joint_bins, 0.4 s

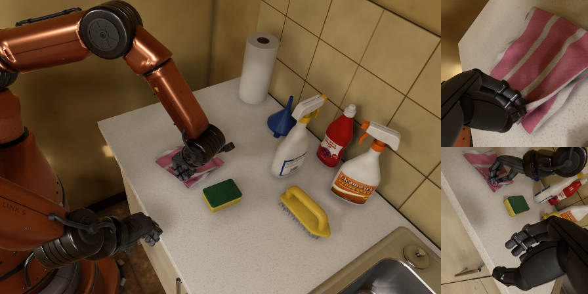R joints -15 38 -10 118 -110 -18 56, 449 -30 142, 0 0 -100, 47 88 0, 27, tips 13 19 105, 18 59 105, 3 59 105, -11 59 102. L joints 2 60 -6 83 145 -64 -14, 479 246 30, 13 -10 -99, 80 -58 16, 0, tips 13 -40 101, 18 -49 105, 3 -47 104, -10 -45 103. Torso joints 256. Camera 631 -305 768, -9 68 -73, 97 22 8

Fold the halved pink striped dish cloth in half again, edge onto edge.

128 128 128 128 128 128 128 86 128 128 128 128 128 128 128 128 128 128 128 128 123 158 131 79 126 71 125 0 128 127 127 128 129 128 128 129 128 128 129 128 128
